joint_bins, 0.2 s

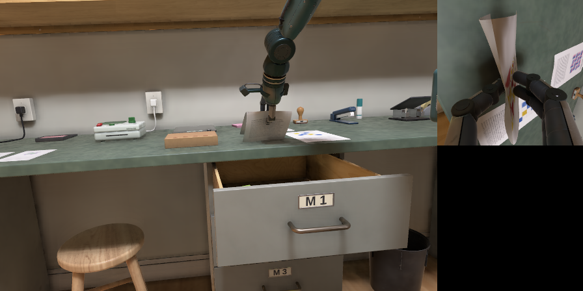R joints -59 27 48 92 -62 20 88, 576 319 259, 57 0 -82, 82 0 57, 6, tips 0 -10 122, 10 10 123, -10 9 123. Torso joints 655. Camera -228 532 336, 98 -8 -18, -9 -99 -5

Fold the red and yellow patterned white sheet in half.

140 114 129 131 153 127 108 13 128 128 128 128 128 128 128 128 128 128
